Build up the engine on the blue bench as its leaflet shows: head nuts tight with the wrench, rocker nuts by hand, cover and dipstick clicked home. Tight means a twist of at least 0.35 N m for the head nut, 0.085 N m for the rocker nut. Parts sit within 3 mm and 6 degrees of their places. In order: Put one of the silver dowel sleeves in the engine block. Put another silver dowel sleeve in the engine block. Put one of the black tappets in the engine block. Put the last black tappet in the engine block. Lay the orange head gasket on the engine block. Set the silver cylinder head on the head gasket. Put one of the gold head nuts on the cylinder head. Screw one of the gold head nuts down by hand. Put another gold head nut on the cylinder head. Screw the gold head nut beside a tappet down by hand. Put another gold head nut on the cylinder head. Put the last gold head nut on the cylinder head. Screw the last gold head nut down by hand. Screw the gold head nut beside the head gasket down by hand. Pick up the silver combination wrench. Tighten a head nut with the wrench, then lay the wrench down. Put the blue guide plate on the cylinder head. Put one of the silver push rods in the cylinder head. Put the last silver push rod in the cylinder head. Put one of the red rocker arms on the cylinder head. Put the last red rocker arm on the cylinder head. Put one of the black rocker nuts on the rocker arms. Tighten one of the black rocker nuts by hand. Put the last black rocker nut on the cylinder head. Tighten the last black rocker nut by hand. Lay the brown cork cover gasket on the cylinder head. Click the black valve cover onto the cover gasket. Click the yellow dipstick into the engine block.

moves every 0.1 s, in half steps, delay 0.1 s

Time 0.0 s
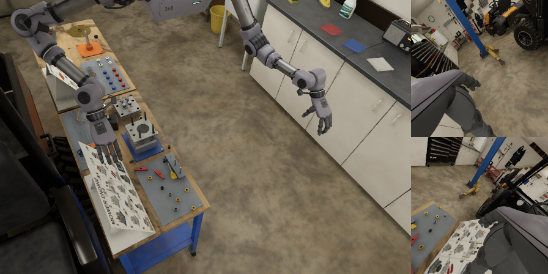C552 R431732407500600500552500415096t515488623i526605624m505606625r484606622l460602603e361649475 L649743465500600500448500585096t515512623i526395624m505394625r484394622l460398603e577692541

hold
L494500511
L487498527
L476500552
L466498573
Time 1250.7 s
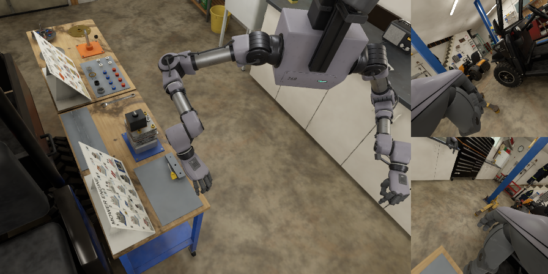C552 R516747386502600502573501432082t515498625i525595626m505595626r485595621l462594607e483687479 L707755375485594468512534593000t521456580i520453625m505456574r489460566l473463560e733719493

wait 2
Rt500499500i500501500m500496499
Rt500496500i500504500m500480493r501485499l501494502
Rt501493499i501508499m500457475r503459485l506474502
Rt501491499i501508499m500456460r504449461l511447484
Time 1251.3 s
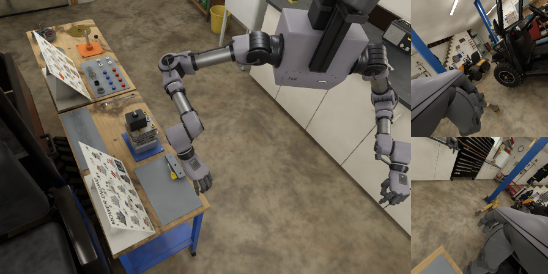C552 R516747386502600502574501432079t515496624i525598626m505582622r486586621l463590608e483687479 L707755375485594468512534593000t521456580i520453625m505456574r489460566l473463560e733719493

Rm500472458r502463448l509451460
Rt500496499m500490474l505473452
Rr500498483
Rm500499496r500500495l500501490
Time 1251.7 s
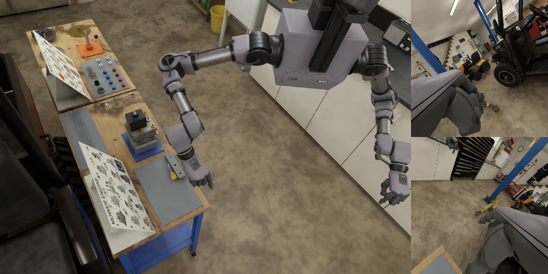C552 R516747386502600502573501432071t515488623i526605625m505544577r489540569l473536566e483687479 L707755375485594468512534593000t521456580i520453625m505456574r489460566l473463560e733719493

Rt500506501i500499500l500501497
R496508501500506502500t500510501i500496501r500500499
R492518500500514502500i499493501
R488532503501524504500t499507501i499490501
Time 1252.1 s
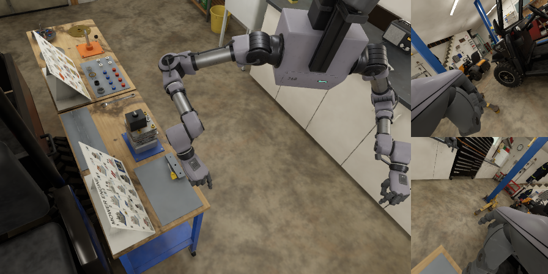C552 R516748386501600503572501430062t515495624i526602625m505543574r489540566l473538560e483687479 L707755375485594468512534593000t521456580i520453625m505456574r489460566l473463560e733719493

R484540503501530506500t500507500i499489500
R481544506503534505500t500508501i500496501
R481542508501536504500t500501500i500502500
R482540510501536504500t500501500i500500499
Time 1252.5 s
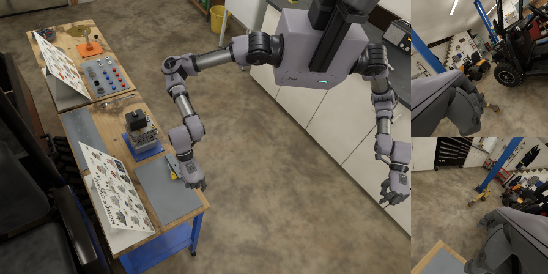C552 R512756387499600504555504417049t515504625i525592626m505543574r489540566l473538560e486693483 L707755375485594468512534593000t521456580i520453625m505456574r489460566l473463560e733719493

R483542514501536504500i500499499
R483540516499536504500i500497500
R481538518499534504500t500506500i500494500
R480538523498534502500t500515500i499485500m500500497r500500497l500500497
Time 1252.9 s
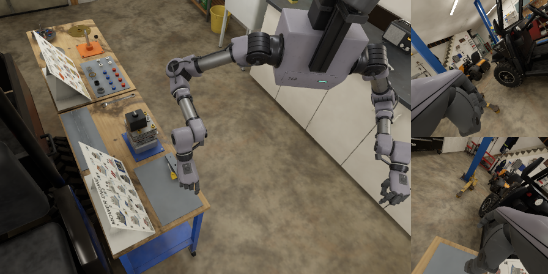C552 R509764390498600505532505405048t515504624i525591626m505543574r489540566l473538560e490700489 L707755375485594468512534593000t521456580i520453625m505456574r489460566l473463560e733719493

R481538525500536502500t500499500i500499500m500500501r500501500l500499500
R483536526500536502500t500494500m500500501r500500501
R484536528498536502500i501508500l500500501
R482536532498536502500
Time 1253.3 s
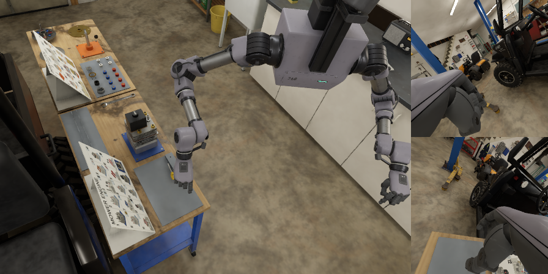C552 R505772395498600505507506400044t515506625i524587626m505543574r489540566l473537559e495705496 L707755375485594468512534593000t521456580i520453625m505456574r489460566l473463560e733719493

R481536535498536500500
R483534534498534500500
R482536539500536502500
R483536543500536502500
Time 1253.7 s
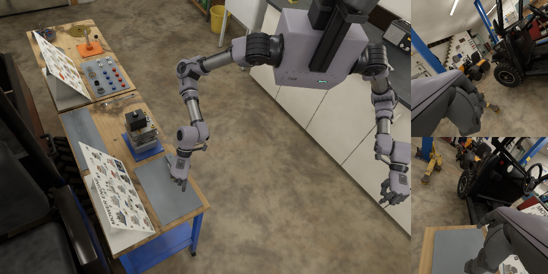C552 R501779402499600505481504402048t515503625i524589626m505543574r489540566l473538559e500709503 L707755375485594468512534593000t521456580i520453625m505456574r489460566l473463560e733719493

R483536545500536502500
R482536549500534502500
R484534550500534502500
R482534551499536504500
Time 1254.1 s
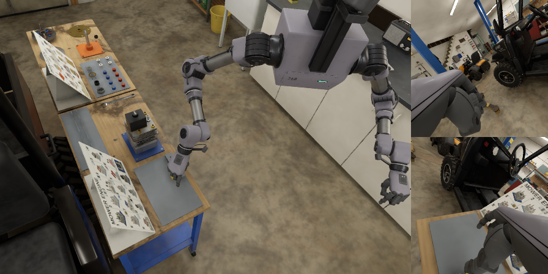C552 R497786412499600505457504410048t515503625i524589626m505543574r489540566l473538559e506712509 L707755375485594468512534593000t521456580i520453625m505456574r489460566l473463560e733719493

R483534553499536504500
R485534554501534504500
R483534557501534504500
R484532559499536506500
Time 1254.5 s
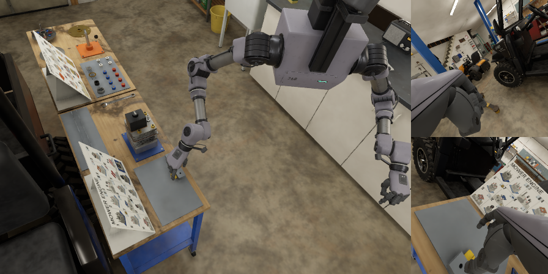C552 R494793423498600505435503424048t515503625i524589626m505543574r489540566l473538559e512715515 L707755375485594468512534593000t521456580i520453625m505456574r489460566l473463560e733719493

R486532560499534506500
R488530558501532506500
R489526553501528506500
R492518539499522506500
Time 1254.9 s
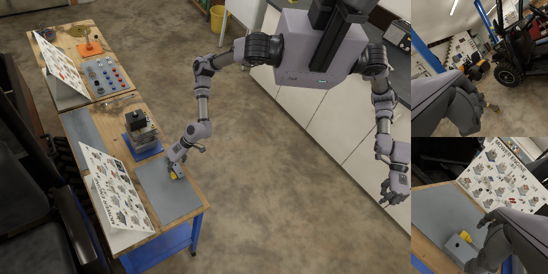C552 R491799435496600506419500441048t515503625i524589626m505543574r489540566l473538559e518716520 L707755375485594468512534593000t521456580i520453625m505456574r489460566l473463560e733719493

R494514530501516504500
R497508517500508502500
hold
hold
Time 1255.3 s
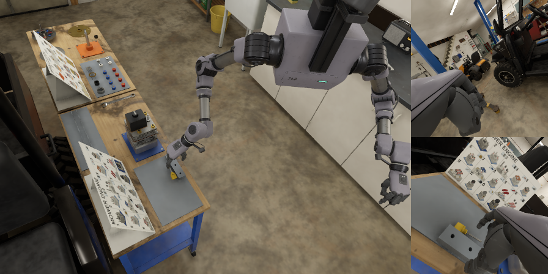C552 R490802440493600506414498449048t515503625i524589626m505543574r489540566l473538559e521717523 L707755375485594468512534593000t521456580i520453625m505456574r489460566l473463560e733719493

hold
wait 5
R500506498
R502514498
R502524498
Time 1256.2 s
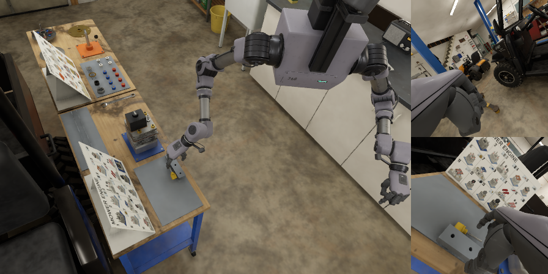C552 R490803440494600506414498449048t515503625i524589626m505543574r489540566l473538559e522717523 L707755375485594468512534593000t521456580i520453625m505456574r489460566l473463560e733719493

R502530498
R501532496
R501530496
R502522498
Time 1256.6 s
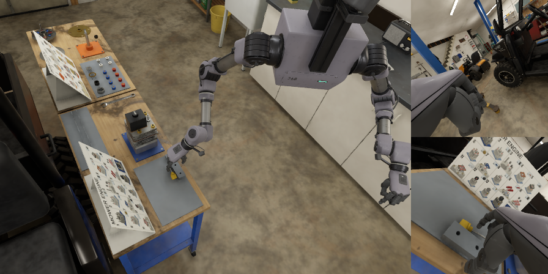C552 R490809439494600507414498449048t515503625i524589626m505543574r489540566l473538559e526722520 L707755375485594468512534593000t521456580i520453625m505456574r489460566l473463560e733719493

R500514500
R500506500
hold
hold
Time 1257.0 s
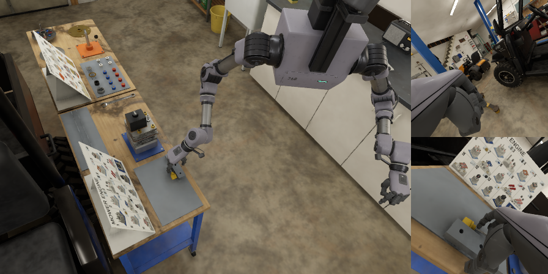C552 R490811439493600507414498449048t515503625i524589626m505543574r489540566l473538559e528724519 L707755375485594468512534593000t521456580i520453625m505456574r489460566l473463560e733719493

R500500500
hold
R501500496
R505500493
R508500488
R509500486
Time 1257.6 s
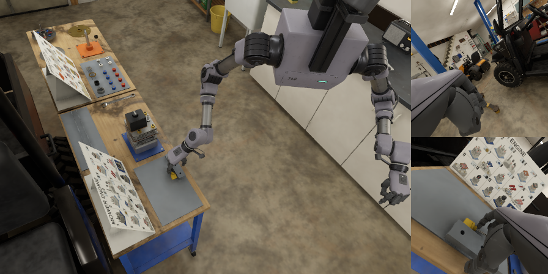C552 R491811438494600506414498449048t515503625i524589626m505543574r489540566l473538559e528724518 L707755375485594468512534593000t521456580i520453625m505456574r489460566l473463560e733719493

R509500484
R509500484
R509500484
R511500485
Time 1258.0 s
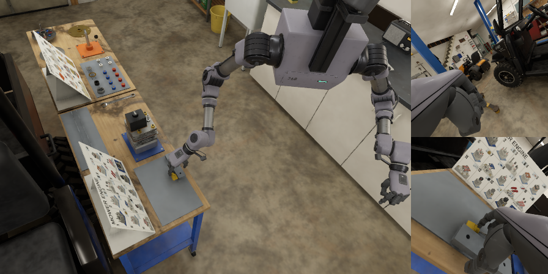C552 R493811435494600506414498449048t515503625i524590626m505543574r489540566l473538559e530726517 L707755375485594468512534593000t521456580i520453625m505456574r489460566l473463560e733719493

R511500485
R511500483
R509500484
R509500484
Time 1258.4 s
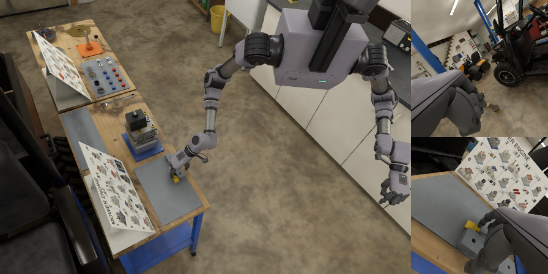C552 R495811432494600506414498449048t515503625i524590626m505543574r489540566l473538559e533729514 L707755375485594468512534593000t521456580i520453625m505456574r489460566l473463560e733719493

R509500486
R508500488
R506500491
R505500493
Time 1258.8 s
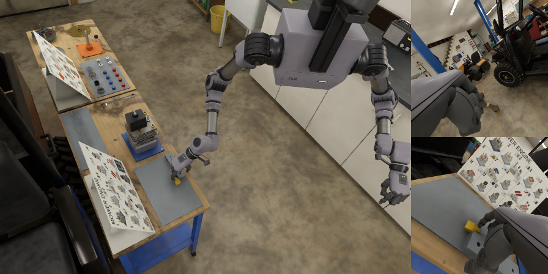C552 R496811429494600506414498449048t515503625i524590626m505543574r489540566l473538559e535730512 L707755375485594468512534593000t521456580i520453625m505456574r489460566l473463560e733719493

hold
hold
hold
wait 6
R498494498
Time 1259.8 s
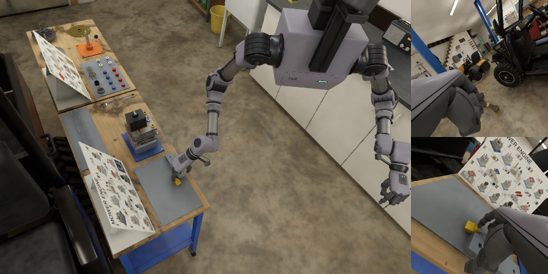C552 R497811428494600506414498449048t515503625i524590626m505543574r489540566l473538559e535731512 L707755375485594468512534593000t521456580i520453625m505456574r489460566l473463560e733719493

R496486499502500502500
R495480495508500507500
R496476489513502512500i500499500
R499478484517502515500i500501500
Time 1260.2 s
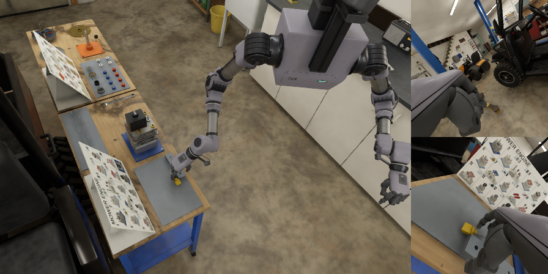C552 R496808428491599510414497449048t515503625i524590626m505543574r489540566l473538559e535731511 L707755375485594468512534593000t521456580i520453625m505456574r489460566l473463560e733719493

R500484482520502518500t500506500i500494500m500500499r500500499
R502492481523504520500t500500499i500499500m500501500r500500499
R504498479525504519500t500502500i500497500m500500501r500500499
R504504479525504519500t500504500i500496500m500500501r500500501
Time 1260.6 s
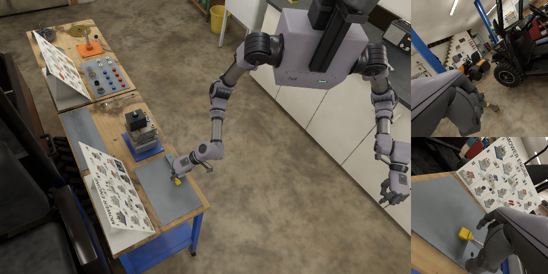C552 R496805425479595525413493450044t515506624i524587626m505544574r489540566l473538559e540736504 L707755375485594468512534593000t521456580i520453625m505456574r489460566l473463560e733719493

R502506479523502520500t500507500i500494500r500500501
R502508479523502520500t500509500i499492500
R502506479523504520500t500509500i500495500
R502506481520504518500t500509500i500495500
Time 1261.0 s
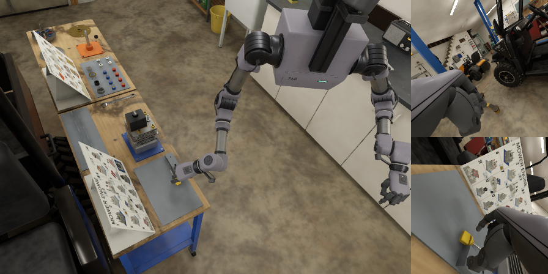C552 R495806421467586540414490451033t515513624i523580626m505544575r489540566l473538559e547740491 L707755375485594468512534593000t521456580i520453625m505456574r489460566l473463560e733719493

R502504481518502517500i500495500
R501504487515502511500t500501500i500495500
R500504492510502508500t500500499m500500499
Rt500508499i499490498m500500497r500500498l500500499
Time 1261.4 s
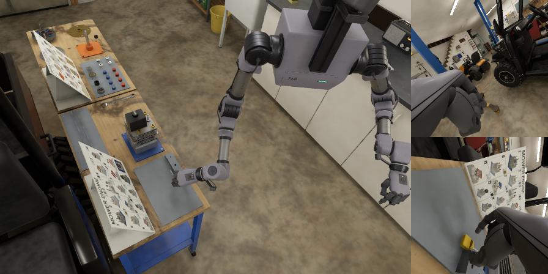C552 R496807418460576551414487451024t515519624i523574626m505544575r489540566l473538559e551742481 L707755375485594468512534593000t521456580i520453625m505456574r489460566l473463560e733719493

Rt499500500i500499500m500500499r500500499l500500501
R500500500t500501500i500497499l500500501
Rt500497501i500504501m500500502r500500501l500500501
Rm500500501
hold
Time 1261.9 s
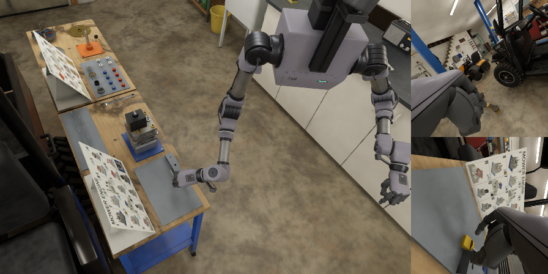C552 R496807418459575551414486451021t515521624i523571625m505544574r489540566l473538560e552742479 L707755375485594468512534593000t521456580i520453625m505456574r489460566l473463560e733719493

Ri500501500
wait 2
R500504500
R498508500
R498514500500498500500
R498518502
